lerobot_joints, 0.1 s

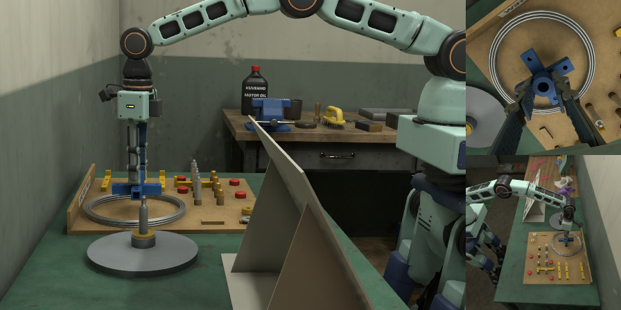R joints 4 67 -1 47 1 66 10, 708 -53 949, 0 0 -100, -25 -97 0, 30. Torso joints 455. Base. Camera 640 1147 1249, -12 -97 -21, -99 11 4
{"j1.pos": 4.2, "j2.pos": 67.0, "j3.pos": -0.9, "j4.pos": 46.5, "j5.pos": 1.0, "j6.pos": 66.3, "j7.pos": 9.7, "grip.pos": 22, "t1.pos": 454.5, "forward.pos": 0.0, "left.pos": 0.0, "turn_left.pos": 0.0}

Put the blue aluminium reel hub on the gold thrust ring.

{"j1.pos": 3.0, "j2.pos": 64.5, "j3.pos": -0.5, "j4.pos": 47.9, "j5.pos": 0.7, "j6.pos": 67.5, "j7.pos": 9.0, "grip.pos": 15, "t1.pos": 454.6, "forward.pos": -0.1, "left.pos": -0.1, "turn_left.pos": 0.0}
